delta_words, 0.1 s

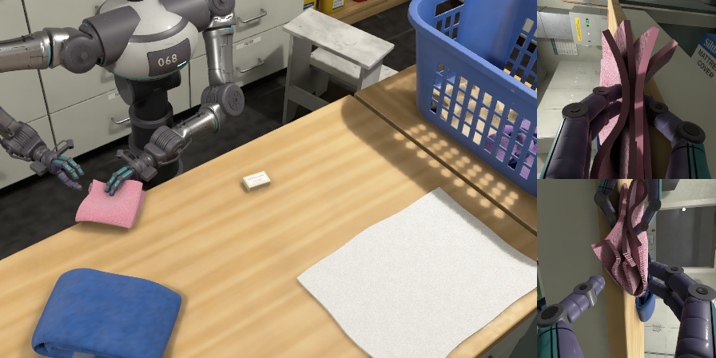R -355 1057 1025, 81 14 -57, 11 -99 -8, 31, tips 0 -22 96, 8 21 97, -8 21 96. L -277 1063 999, -61 15 -78, 9 99 12, 9, tips 0 14 96, 8 -6 97, -8 -7 98. Camera 1076, 4 71 70, 100 -5 0

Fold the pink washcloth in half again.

R right 3 down 3 near 1 open 21t500489500i500512500m500512500 L right 0 close 9t500481491i500515492m500516492
